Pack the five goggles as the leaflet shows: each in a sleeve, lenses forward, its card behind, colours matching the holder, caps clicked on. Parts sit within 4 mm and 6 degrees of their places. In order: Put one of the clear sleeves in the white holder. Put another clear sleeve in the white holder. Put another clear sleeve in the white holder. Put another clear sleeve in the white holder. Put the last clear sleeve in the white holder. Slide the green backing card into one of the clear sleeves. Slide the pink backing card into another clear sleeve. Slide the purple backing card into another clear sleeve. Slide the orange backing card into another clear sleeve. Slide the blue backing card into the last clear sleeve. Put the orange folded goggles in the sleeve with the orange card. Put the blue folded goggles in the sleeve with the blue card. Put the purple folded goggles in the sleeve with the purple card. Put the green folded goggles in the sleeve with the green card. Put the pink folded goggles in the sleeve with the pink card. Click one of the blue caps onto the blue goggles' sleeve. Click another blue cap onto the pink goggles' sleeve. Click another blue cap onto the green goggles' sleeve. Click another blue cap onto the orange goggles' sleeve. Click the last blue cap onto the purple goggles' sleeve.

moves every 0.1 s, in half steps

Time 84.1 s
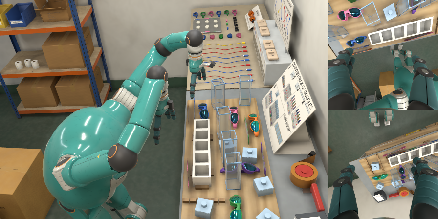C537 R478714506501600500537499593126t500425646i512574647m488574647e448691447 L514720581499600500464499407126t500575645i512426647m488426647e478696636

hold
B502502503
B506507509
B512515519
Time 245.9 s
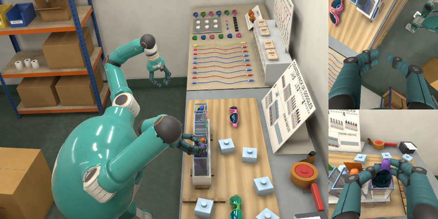C537 R511751515592536485490485402017t500486644i512521645m488519646e484686470 L472737618517599498411515457016t500517645i512484646m488484647e408720651

R498526499t500517492
R498518499e497500515
R500508500e494494510
Re497496503
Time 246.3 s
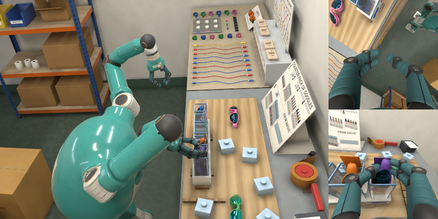C537 R511755515592535485490485402017t500486644i512521645m488519646e484687473 L472737618517599498411515457016t500517645i512484646m488484647e408720651

R500502500
hold
hold
R500498500502496500500
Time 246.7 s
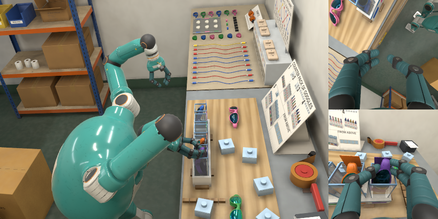C537 R511755515592535485490485402017t500486644i512521645m488519646e484687473 L472737618517599498411515457016t500517645i512484646m488484647e408720651

R500498502504494501500t500513494i500495498m500483493
Rt500505498i500498499m500494498
R500498500t500499500i500501500m500501500
Rt500498500i500502500m500502500
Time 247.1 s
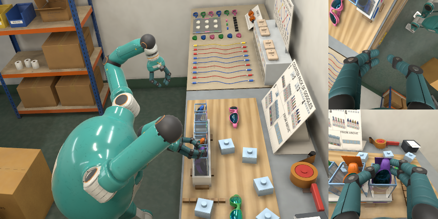C537 R511755515593536488492487401020t500484645i512522645m488521646e484687472 L472737618517599498411515457016t500517645i512484646m488484647e408720651

Rt500497500i500503500m500503500
hold
Rt500498500i500501500m500501500
Rt500496500i500498500
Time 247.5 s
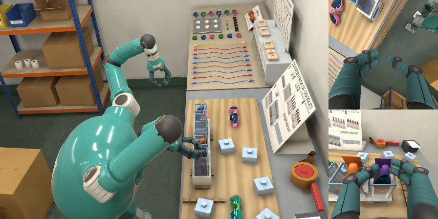C537 R511755515593536488492487401025t500481645i512525645m488523646e484687471 L472737618517599498411515457016t500517645i512484646m488484647e408720651

Ri500496500
hold
R500498500t500496500i500501500m500502500
R498492500t500496500i500503501m500503500
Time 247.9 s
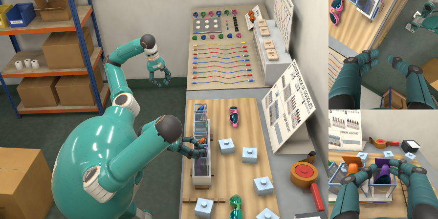C537 R511755515593536488492487401029t500477645i512522645m488523646e484687471 L472737618517599498411515457016t500517645i512484646m488484647e408720651

R496486501t500496501
R496488501i500502501
hold
Ri500501500
hold
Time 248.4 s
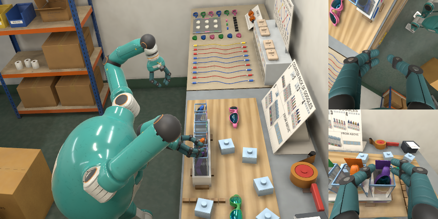C537 R511753515593536488492487401034t500474646i512525646m488525646e483685471 L472737618517599498411515457016t500517645i512484646m488484647e408720651

R500496500t500499500i500501500
R500476498502502500500
R501452496508506500500t500496500i500504500m500503500
R514438489534518504500t500497500
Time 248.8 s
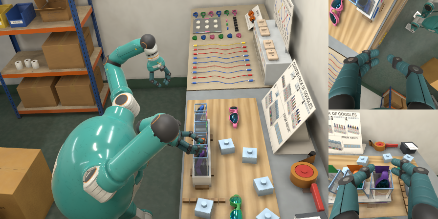C537 R511746515592537487489493401038t500471646i512527646m488527646e481682468 L472737618517599498411515457016t500517645i512484646m488484647e408720651

R529436483559534507500t500497500i500504500m500504500
R537446481574546507500t500497500i500503500m500503500
R537458483579552506500t500496500i500504500m500504500
R537468483579556506500
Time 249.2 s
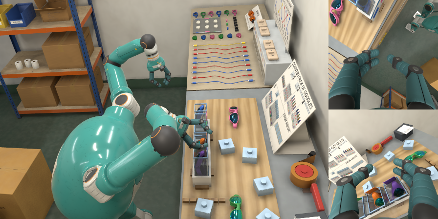C537 R518735510584551480455543422046t500468646i512531646m488531646e482683453 L472737618517599498411515457016t500517645i512484646m488484647e408720651

R539476481575558503500m500503500
R542490478574564501500e509518477
R543506480572568500500t500499500i500501500
R539520481567570499500
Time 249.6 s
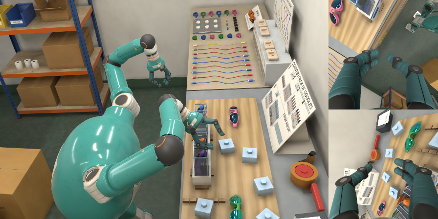C537 R527734506572565474431570484049t500466646i512533646m488533646e485687447 L472737618517599498411515457016t500517645i512484646m488484647e408720651

R535530484565572497500e513520495
R532536486561574496500e507510503
R528538487558578495500e512516506
R524542488554582494500
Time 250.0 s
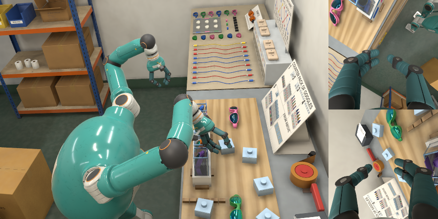C537 R533743502557576469444564553050t500466646i512533646m488533646e487691447 L472737618517598498411515457016t500517645i512484646m488484647e408721651

R524544490552584492500
R522544491547584491500
R521544491543588490500
R518544490538588489500e515526513
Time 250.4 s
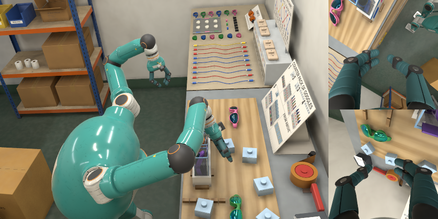C537 R538753500541584464497540592050t500466646i512533646m488533646e492699449 L472737618517599498411515457016t500517645i512484646m488484647e408720651

R518546490534590488500
R519546492532592488500
R520548489528592487500
R518544490522594487500
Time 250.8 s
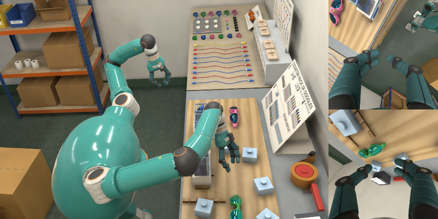C537 R541763497523590462562517577050t500466646i512533646m488533646e496707452 L472737618517599498411515457016t500517645i512484646m488484647e408720651

R516546488517596486500e514530523
R516548488513594485500e512528524
R516548488509592486500e511534520
R515552484505584486500e512540516
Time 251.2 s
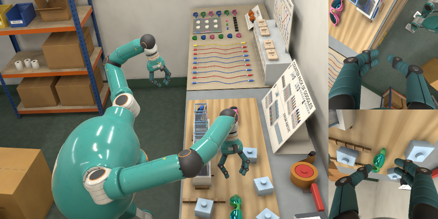C537 R544774495504592460598504519050t500466646i512533646m488533646e499714457 L472737618517598498411515457016t500517645i512484646m488484647e408721651

R512556481501570487500e511538510
R506550482500544492500e506526501
R503536487499522496500e503520495
R502518491
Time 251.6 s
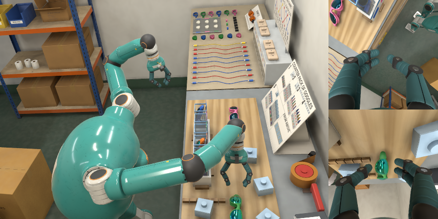C537 R545783491497592460599499490050t500466646i512533646m488533646e500720458 L472737618517599498411515457016t500517645i512484646m488484647e408720651

R500506498
R500500500
hold
hold
R500526490
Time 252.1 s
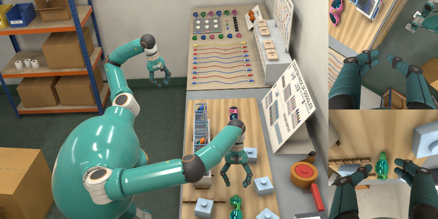C537 R545783491497592460600499490050t500466646i512533646m488533646e500721458 L472737618517599498411515457016t500517645i512484646m488484647e408720651

R499552478502502500500
R500556475
R499544480
R499530486
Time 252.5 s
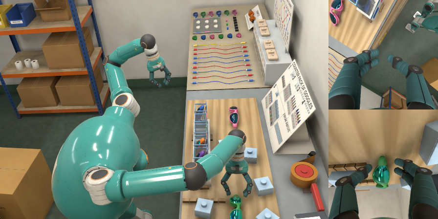C537 R545794486497592461599499489050t500466646i512533646m488533646e501726453 L472737618517599498411515457016t500517645i512484646m488484647e408720651

R498520492
hold
hold
R500502500t500504500i500496500m500496500
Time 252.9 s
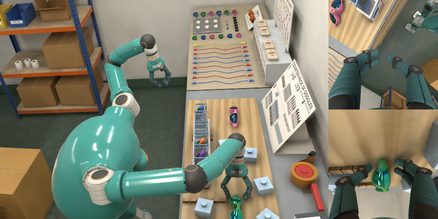C537 R545796485497592461599499489050t500466646i512533646m488533646e501728452 L472737618517599498411515457016t500517645i512484646m488484647e408720651

Rt500505500m500495500
Rt500505500i500495500
Rt500505500m500495500
Rt500505500i500495500m500495500
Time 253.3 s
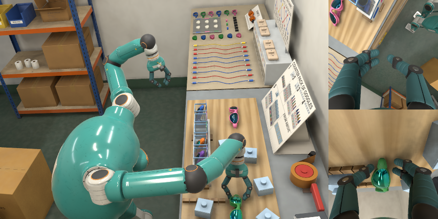C537 R545796485497592461599499489041t500471646i512532646m488528646e501728452 L472737618517599498411515457016t500517645i512484646m488484647e408720651

Rt500505500
Rt500505500i500500501m500496500
Rt500505500i500501500m500496500
Rt500505500i500501500m500496500
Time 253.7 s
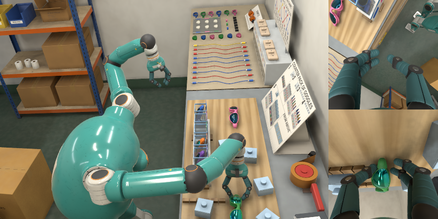C537 R545796485497592461599498489032t500478646i512531647m488523646e501728452 L472737618517599498411515457016t500517645i512484646m488484647e408720651

Rt500505500i500500499m500496500
Rt500506500m500496500
Rt500501500m500501500
Rt500511495i500490498m500492497
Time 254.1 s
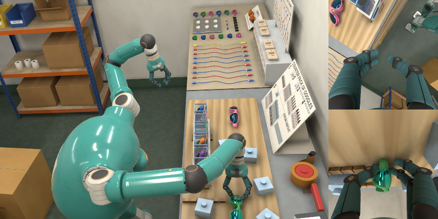C537 R545796485497592461599499489028t500482646i512532646m488521647e501728452 L472737618517599498411515457016t500517645i512484646m488484647e408720651

Rt500522489i500481496m500482493
Rt500522489i500481496m500480493
Rt500515494i500490498m500481494
Rt500515494m500480493
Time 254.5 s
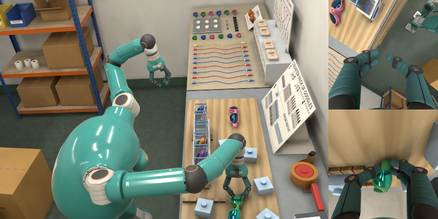C537 R545797485497592461599499489017t500487643i512522645m488520646e501728452 L472737618517599498411515457016t500517645i512484646m488484647e408720651

Rt500517493i500491498m500479492
Rt500518492m500478492
R500494500i500490497
R500474500
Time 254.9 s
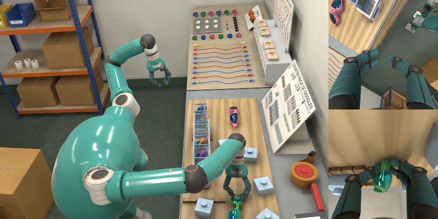C537 R545796485497592461599499489017t500487644i512521645m488520647e501728452 L472737618517599498411515457016t500517645i512484646m488484647e408720651

R499448502500494500500e496464501
R494420512499476502500
R490402519499454506500
R485406524499430513500
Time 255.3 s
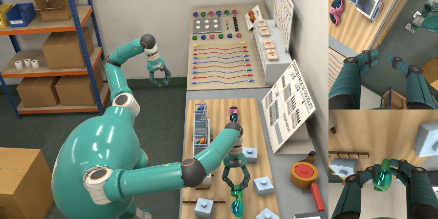C537 R544780488502592460600501507017t500487644i512521645m488520647e499718451 L472737618517599498411515457016t500517645i512484646m488484647e408720651

R484418526495414515500e485446495
R484430528491408514500t500519491i500489497m500477491
R483434531487406515500t500522489i500487496m500475489
R481436531481406515500t500525487i500485495m500473488
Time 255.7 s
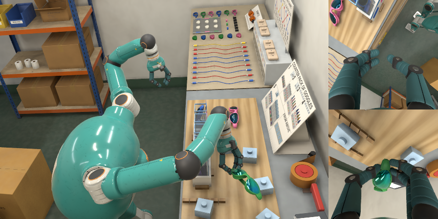C537 R541764494519591462572514568016t500487644i512521645m488519647e496708450 L472737618517599498411515457016t500517645i512484646m488484647e408720651

R481438533478408513500t500526486i500484494m500472487e481454508
R482440535475410514500m500471487e473438515
R480440536470410513500t500525486e475446516
R479438540468410512500e479458515
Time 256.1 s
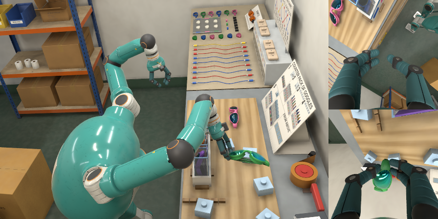C537 R537750502536586464512534593016t500487644i512521644m488519647e491697453 L472737618517598498411515457016t500517645i512484646m488484647e408720651

R478444538464412513500e481466515
R478442538460414512500e480466519
R479442540455414510500e478466520
R477444542452418507500e479468523
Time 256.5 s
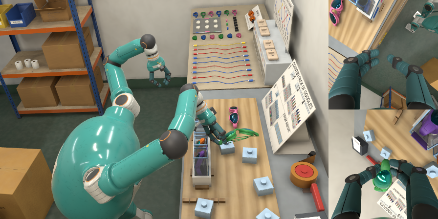C537 R533737510551579468453558567016t500487644i512521644m488519647e487689457 L472737618517599498411515457016t500517645i512484646m488484647e408721651

R477446542450418506500e476466522
R477448542446422506500
R476450545442424505500
R475450549437424504500
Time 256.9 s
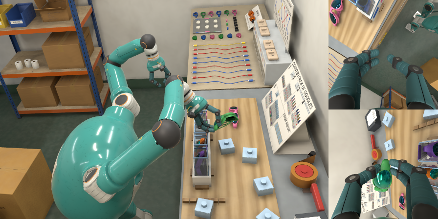C537 R528726520566570473428569502016t500487644i512520644m488519647e482683462 L472737618517599498411515457016t500517645i512484646m488484647e408720651

R474452547437428502500
R474456547434432501500
R473456552430432500500
R473460553428436498500
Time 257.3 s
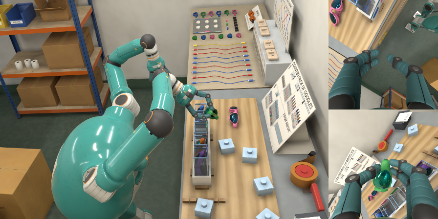C537 R523715531578558478444552436016t500487644i512520644m488519647e476677470 L472737618517599498411515457016t500517645i512484646m488484647e408720651

R472462556425440495500
R468468563427446495500t500524487i500484494m500471486
R465474570433452495500
R468500563450466495500
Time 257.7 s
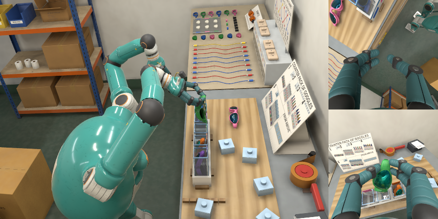C537 R516708545588545484479507403016t500487644i512520644m488519646e469674480 L472737618517599498411515457016t500517645i512484646m488484647e408720651

R473528552469480497500
R485540530485490499500t500522489i500486495m500473487
R494534512t500516493i500491497m500477490
R500520500
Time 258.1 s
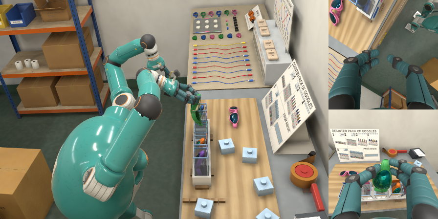C537 R512714553590542486488493401016t500487644i512520644m488519646e468676488 L472737618517599498411515457016t500517645i512484646m488484647e408720651

hold
R500500500
hold
hold
hold
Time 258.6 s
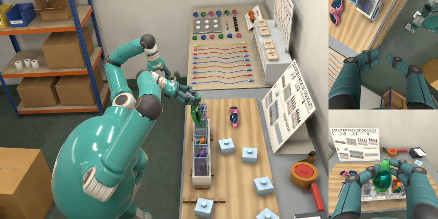C537 R512715553590542486488493401016t500486645i512520644m488519646e468676488 L472737618517599498411515457016t500517645i512484646m488484647e408720651

R503494505494494501500
R505492513490490502500
R504506509e499500502
R503526503e503504503
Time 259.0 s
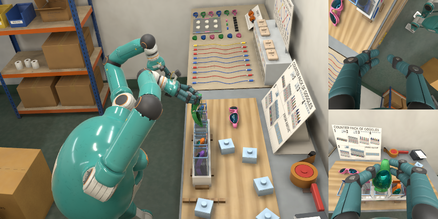C537 R513716554590543488493489401016t500486645i512520644m488519646e468676488 L472737618517599498411515457016t500517645i512484646m488484647e408720651

R504542499500498500500e510512506
R504552499e514518507
R506560499e517522510
R506566501502500500500e518524514
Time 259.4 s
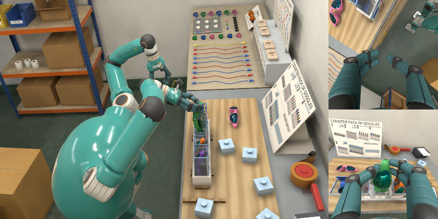C537 R514727554590542489493489401016t500486645i512520644m488519646e471680490 L472737618517598498411515457016t500517645i512484646m488484647e408721651

R504574501504500499500
R504580499503500497500
R501582498503500495500
R498580500503500495500
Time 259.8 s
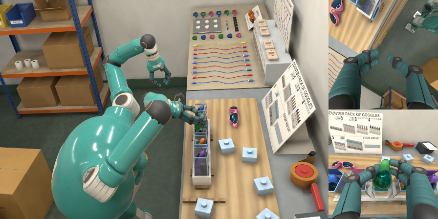C537 R515745554591540490493492401016t500486645i512520644m488519646e475687494 L472737618517599498411515457016t500517645i512484646m488484647e408720651

R496560501503500495500
R496540499503500495500
R498524499
R500518500t500519491i500489496m500475489
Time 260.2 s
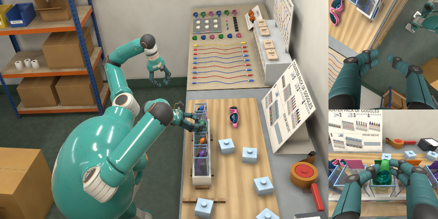C537 R514753554592538491493493400016t500486645i512520644m488519646e477692498 L472737618517599498411515457016t500517645i512484646m488484647e408720651

Rt500522489i500487495m500473487
Rt500525487i500484494m500471486
R500500500i500485494
hold
Rt500520491i500489497m500475489
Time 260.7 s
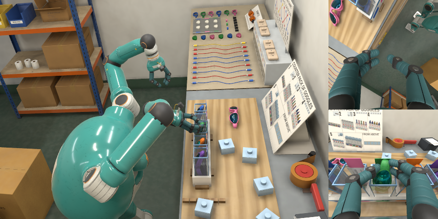C537 R514754554592538491493493400016t500486645i512519644m488519646e477693498 L472737618517599498411515457016t500517645i512484646m488484647e408720651

Rt500516493i500492497m500478490
Rt500512495i500494498m500483493
Rt500505498i500498499m500494498
Rt500500499i500501500m500501500
